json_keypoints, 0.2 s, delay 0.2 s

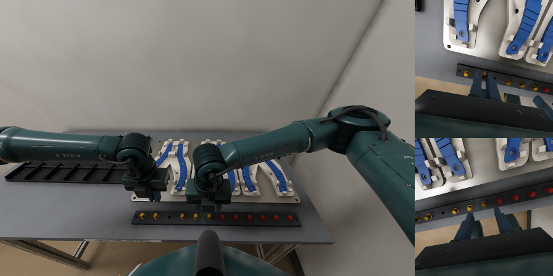R 311 -1 941, 1 -1 -100, -1 -100 1, 45. L 345 171 941, 0 1 -100, 0 -100 -1, 10. Base. Camera 115 1 1365, 79 1 -62, 1 -100 0
{"right": {"points": [310.2, -0.3, 1060.9, 311.1, 31.6, 940.7, 310.8, -33.5, 941.0]}, "left": {"points": [344.6, 169.9, 1061.0, 345.0, 155.8, 940.9, 345.1, 186.2, 941.2]}, "base": [0.0, 0.0, 0.000]}

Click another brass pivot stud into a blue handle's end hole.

{"right": {"points": [311.6, 69.9, 1060.9, 312.7, 101.9, 940.7, 312.4, 36.9, 941.0]}, "left": {"points": [401.7, 240.8, 1060.5, 401.9, 232.8, 940.4, 402.0, 252.9, 940.7]}, "base": [-0.1, -0.1, 0.000]}
